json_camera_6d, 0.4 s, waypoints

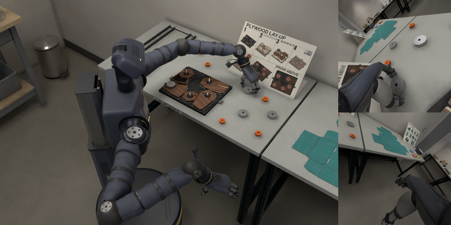R 192 308 1355, 4 69 72, 100 -9 3, 96, tips 15 -12 123, 21 106 124, 4 106 125, -13 107 122, -28 104 102. L 442 -132 1951, 4 69 72, -66 -52 55, 62, tips 15 -8 125, 24 -85 125, 7 -85 125, -10 -40 66, -22 -39 59. Base. Camera 1351, -4 -69 -72
{"right": {"position": [0.192, 0.308, 1.355], "rotation": [-0.082, -0.714, 0.695, 0.996, -0.088, 0.027], "gripper": 0.096, "thumb": [0.015, -0.012, 0.123], "index": [0.021, 0.106, 0.124], "middle": [0.004, 0.106, 0.125], "ring": [-0.013, 0.107, 0.122], "little": [-0.028, 0.104, 0.102]}, "left": {"position": [0.442, -0.132, 1.951], "rotation": [-0.754, 0.495, -0.431, -0.655, -0.523, 0.546], "gripper": 0.062, "thumb": [0.015, -0.008, 0.125], "index": [0.024, -0.085, 0.125], "middle": [0.007, -0.085, 0.125], "ring": [-0.010, -0.040, 0.066], "little": [-0.022, -0.039, 0.059]}, "base": [0.000, 0.000, 0.000]}

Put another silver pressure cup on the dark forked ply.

{"right": {"position": [0.192, 0.308, 1.354], "rotation": [-0.082, -0.714, 0.695, 0.996, -0.088, 0.027], "gripper": 0.096, "thumb": [0.015, -0.012, 0.123], "index": [0.021, 0.106, 0.124], "middle": [0.004, 0.106, 0.125], "ring": [-0.013, 0.107, 0.122], "little": [-0.028, 0.104, 0.102]}, "left": {"position": [0.442, -0.129, 1.955], "rotation": [-0.754, 0.496, -0.431, -0.655, -0.521, 0.546], "gripper": 0.060, "thumb": [0.015, -0.010, 0.125], "index": [0.024, -0.082, 0.125], "middle": [0.007, -0.083, 0.125], "ring": [-0.010, -0.041, 0.065], "little": [-0.021, -0.039, 0.059]}, "base": [0.000, 0.000, 0.000]}
